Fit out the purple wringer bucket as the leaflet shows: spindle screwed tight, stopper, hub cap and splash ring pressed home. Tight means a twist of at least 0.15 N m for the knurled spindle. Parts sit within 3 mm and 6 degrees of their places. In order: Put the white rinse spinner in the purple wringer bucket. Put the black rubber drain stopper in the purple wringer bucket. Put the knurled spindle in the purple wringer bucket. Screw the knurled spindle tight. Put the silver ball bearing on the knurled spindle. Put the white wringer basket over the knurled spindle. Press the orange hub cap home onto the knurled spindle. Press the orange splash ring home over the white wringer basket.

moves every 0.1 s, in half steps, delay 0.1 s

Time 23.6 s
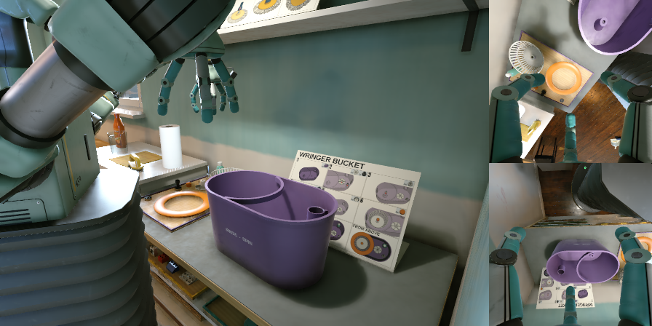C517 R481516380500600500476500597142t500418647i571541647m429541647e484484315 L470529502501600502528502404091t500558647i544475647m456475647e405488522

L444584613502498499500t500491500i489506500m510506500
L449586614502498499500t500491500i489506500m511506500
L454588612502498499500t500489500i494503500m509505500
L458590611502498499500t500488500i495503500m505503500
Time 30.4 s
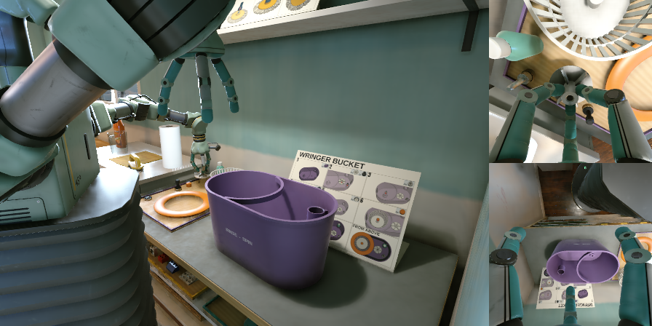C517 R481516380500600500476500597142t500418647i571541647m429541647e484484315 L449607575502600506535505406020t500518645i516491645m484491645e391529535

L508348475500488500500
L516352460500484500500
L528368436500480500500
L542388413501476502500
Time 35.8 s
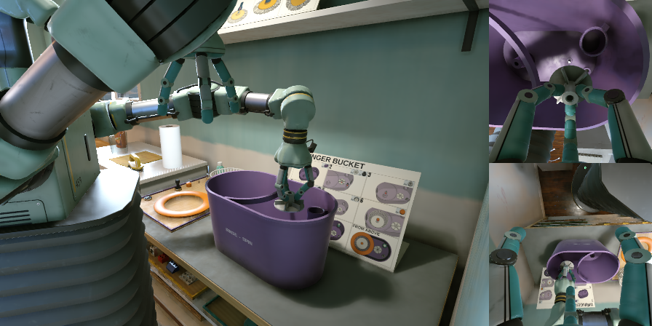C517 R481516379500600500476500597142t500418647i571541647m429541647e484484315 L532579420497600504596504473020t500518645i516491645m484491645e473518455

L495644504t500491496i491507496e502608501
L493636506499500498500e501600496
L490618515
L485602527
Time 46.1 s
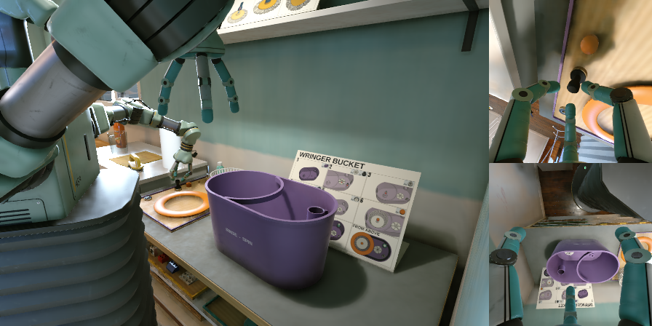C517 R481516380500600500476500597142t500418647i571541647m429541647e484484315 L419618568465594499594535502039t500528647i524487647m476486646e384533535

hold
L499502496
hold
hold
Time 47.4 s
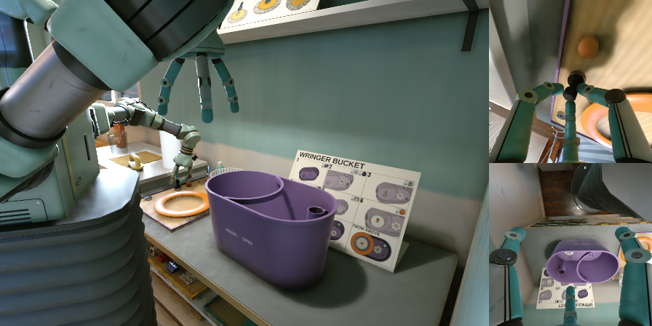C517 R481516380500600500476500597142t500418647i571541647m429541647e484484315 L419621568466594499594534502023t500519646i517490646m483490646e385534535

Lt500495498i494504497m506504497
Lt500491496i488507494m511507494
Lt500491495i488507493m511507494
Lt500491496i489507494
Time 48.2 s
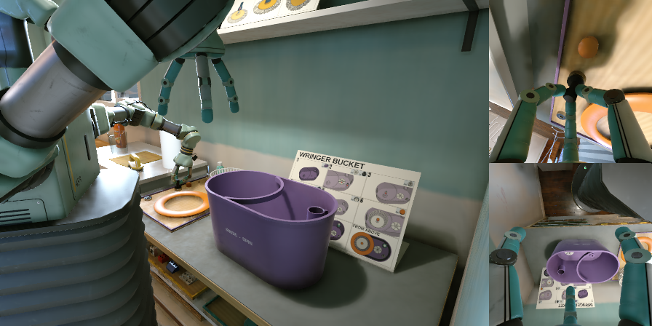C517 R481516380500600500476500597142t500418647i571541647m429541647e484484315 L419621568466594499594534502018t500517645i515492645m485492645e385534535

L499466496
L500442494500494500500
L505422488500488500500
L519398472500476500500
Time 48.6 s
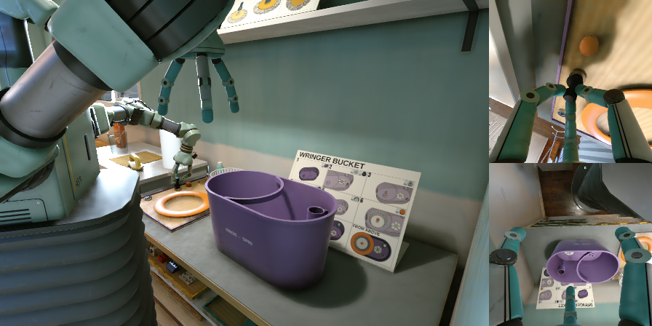C517 R481516380500600500476500597142t500418647i571541647m429541647e484484315 L419618567466594499594534503018t500517645i515492645m485492645e383533535

L533384454500466500500
L548386433500460500500
L558394417500458500500
L567406405501460502500
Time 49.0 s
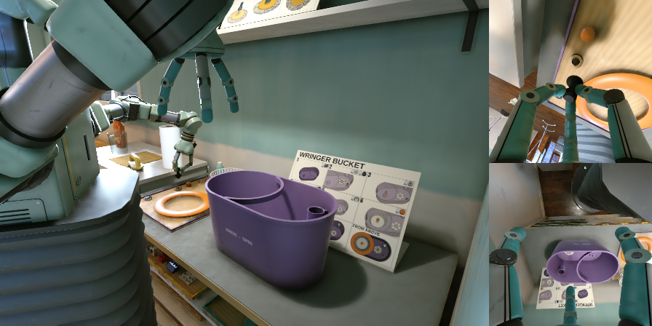C517 R481516380500600500476500597142t500418647i571541647m429541647e484484315 L423602562467594494593534517018t500517645i515492645m485492645e381529535

L571414397501464502500
L573420390499466502500
L573426388498468501500
L574432386498470501500
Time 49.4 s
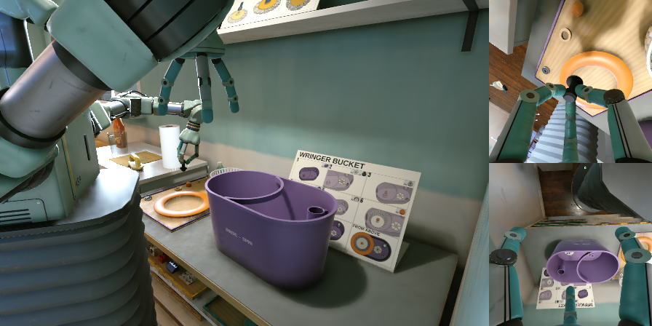C517 R481516380500600500476500597142t500418647i571541647m429541647e484484315 L434589547468594488587534535018t500517645i515492645m485492645e385525535

L577438383500470500500
L577444383500472500500
L580448384500472500500
L580450386498472501500e579478484
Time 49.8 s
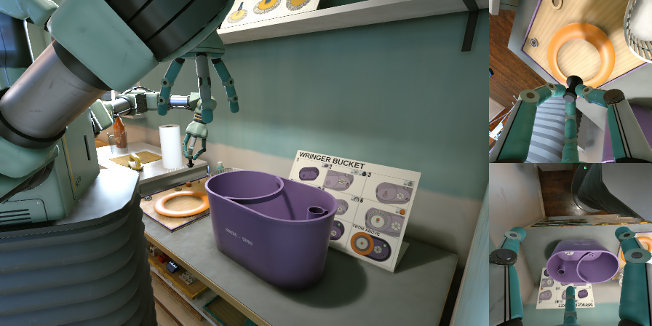C517 R481516380500600500476500597142t500418647i571541647m429541647e484484315 L446580530471594483581534548018t500517645i515492645m485492645e393522534

L582452386498474501500
L584454383498474501500
L585456379499474498500
L584460377499474498500
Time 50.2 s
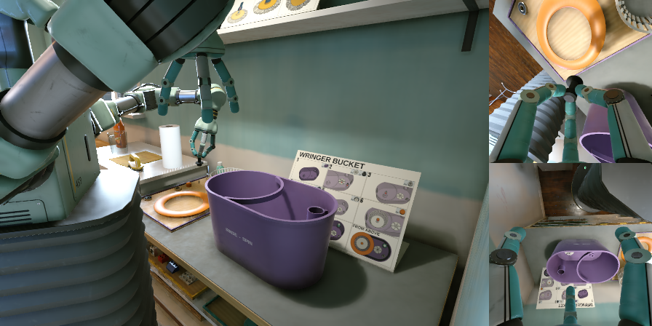C517 R481516380500600500476500597142t500418647i571541647m429541647e484484315 L459573513473594479573534559018t500517645i515492645m485492645e404519532

L582462376499474498500
L582462376500474500500
L584464377498474501500
L584468375498474501500
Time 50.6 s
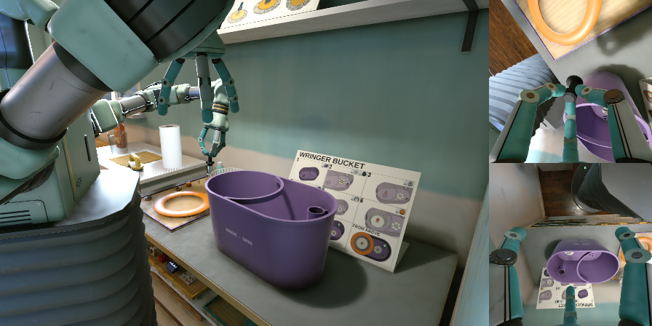C517 R481516380500600500476500597142t500418647i571541647m429541647e483484315 L472567494476594476565534568018t500517645i515492645m486492645e418518527

L583472373498474501500
L583474373499474498500
L583474373499474498500
L584478375499474498500
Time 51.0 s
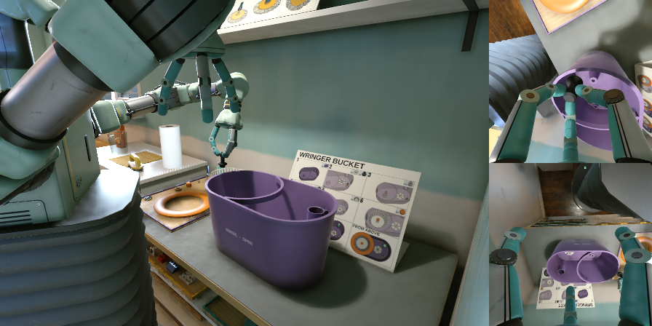C517 R481516380500600500476500597142t500418647i571541647m429541647e483484315 L485563475479594472554535576018t500517645i515492645m486492645e433518519

L584480375500474500500
L584484377500472500500
L584486377500472500500
L584492377499470498500
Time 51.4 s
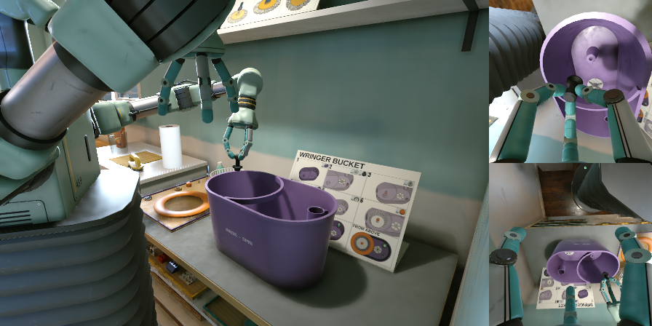C517 R481516380500600500476500597142t500418647i571541647m429541647e483484315 L498560457483594470544534583018t500517645i515492645m486492645e447517507

L584498375499470498500
L584502375499468498500
L585506374499468498500
L585514374499466498500
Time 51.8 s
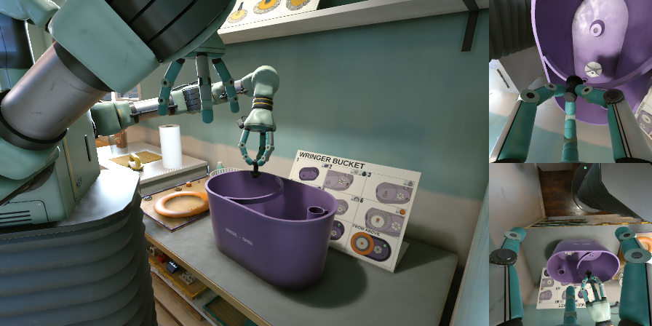C517 R481516380500600500476500597142t500418647i571541647m429541647e483484315 L512559438488594468530534589018t500517645i515492645m486492645e459518492

L588524376499464498500
L583538381499460498500
L575548390499456498500t500491496m509505496
L558556411499456498500
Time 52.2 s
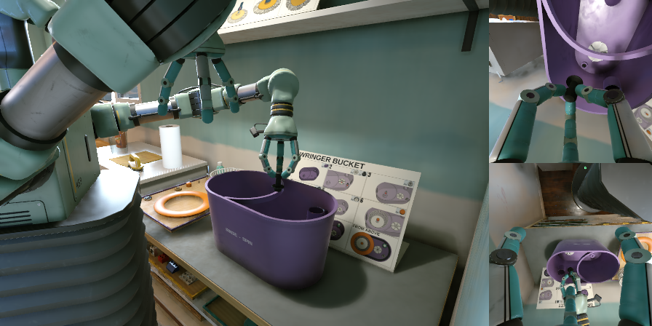C517 R481516379500600500476500597142t500418647i571541647m429541647e483484315 L526563419494594466513534593017t500517645i515492645m486492645e469520473

L541558432499458498500
L524552458499466498500
L511542478499476498500
L502526491499486498500
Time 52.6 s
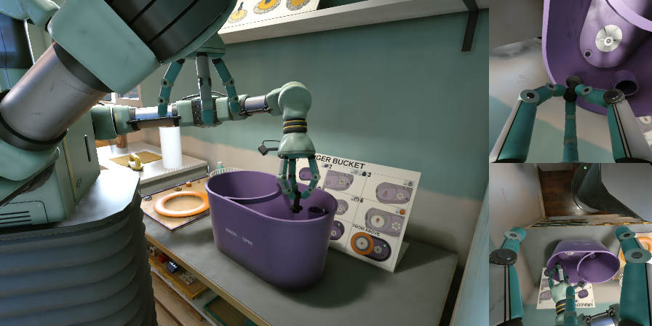C517 R482516379500600500476500597142t500418647i571541647m429541647e483484315 L534572406502594466492534594017t500517645i514492645m486492645e472526462

hold
hold
hold
hold
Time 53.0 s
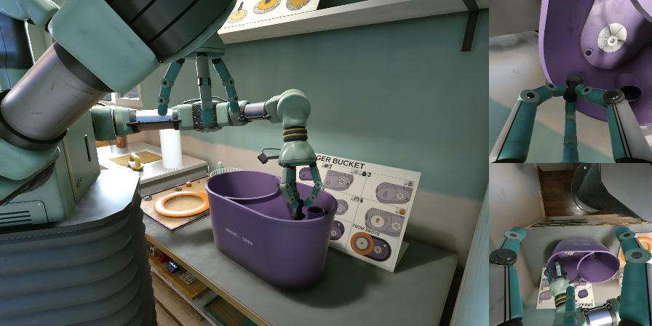C517 R481516379500600500476500597142t500418647i571541647m429541647e483484315 L535575405505594466487534593017t500517645i514492645m486492645e472529462

hold
L496498501
hold
L495500504
L493500504
hold
L495498504
hold
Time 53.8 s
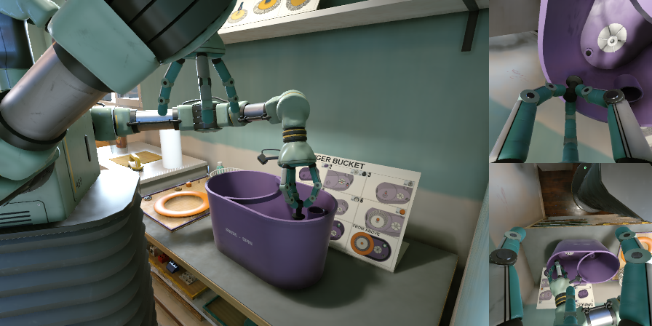C517 R482516379500600500476500597142t500418647i571541647m429541647e483484315 L535576405505594466487534593017t500517645i514492645m486492645e472529462

hold
L497512503
L497530503504500499500
L497560503508502498500
L499586502511504495500
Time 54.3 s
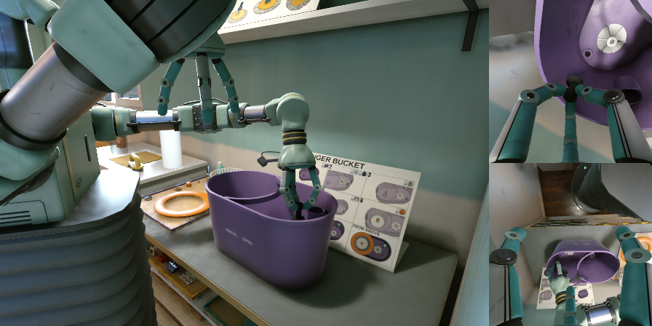C517 R481516379500600500476500597142t500418647i571541647m429541647e483484315 L535578405505594467487534593017t500517645i514492645m486492645e472530463

L501606502511504495500
L499618502
L499622502
L496622501
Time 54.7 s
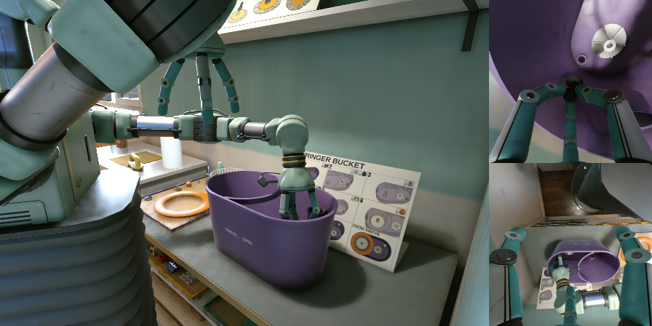C517 R482516379500600500476500597142t500418647i571541647m429541647e483484315 L535594406506596472489529595017t500517645i514492645m486492645e472538461

L496612499
L497598497
L497578497
L495562497
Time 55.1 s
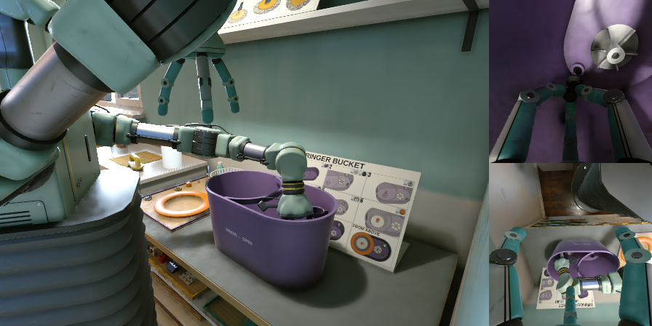C517 R482516379500600500476500597142t500418647i571541647m429541647e483484315 L535612405506596472489529595017t500517645i514492645m486492645e471548459

L495548497
L496538499
L494528500
L494520502
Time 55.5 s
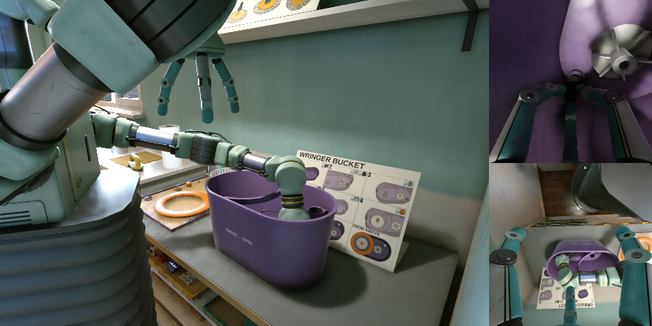C517 R481516379500600500476500597142t500418647i571541647m429541647e483484315 L535620405506596472490529595017t500517645i514492645m486492645e471554457

L496512501
L497508503
L497506503
L497506503
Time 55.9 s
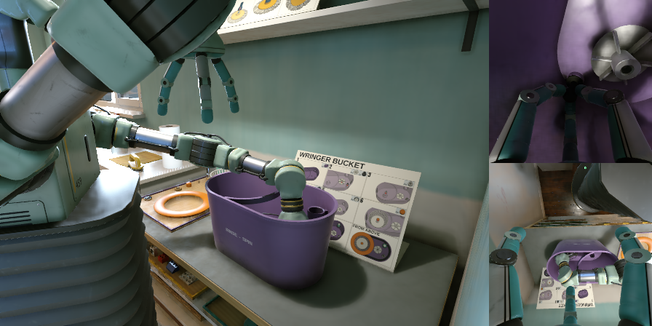C517 R481516379500600500476500597142t500418647i571541647m429541647e483484315 L535622405507596472490529595017t500517645i514492645m486492645e470555456

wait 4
Li491508495m509506495
hold
hold
L494502502
L494500502
L495496504
L497494503
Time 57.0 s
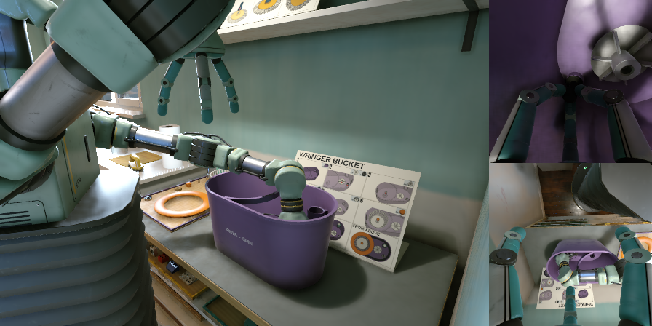C517 R481516379500600500476500597142t500418647i571541647m429541647e484484315 L535622405507596472490529595017t500516645i515492645m486491645e470555456

hold
hold
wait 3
L496494501
hold
